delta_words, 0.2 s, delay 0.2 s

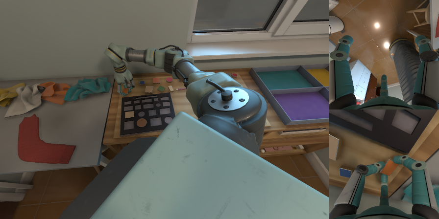R -219 570 533, 1 100 0, -100 1 0, 32, tips 0 -7 146, 29 16 146, -29 18 147. L -627 256 -236, 1 100 0, -13 0 99, 142, tips 0 82 147, 71 -41 147, -71 -41 147. Base. Head -53 55. Camera 598, 0 82 57, 100 0 0

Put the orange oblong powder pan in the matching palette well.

R up 7 near 1 ccw 1 close 15t500504498i490497497m510497497 L right 0 B500500500
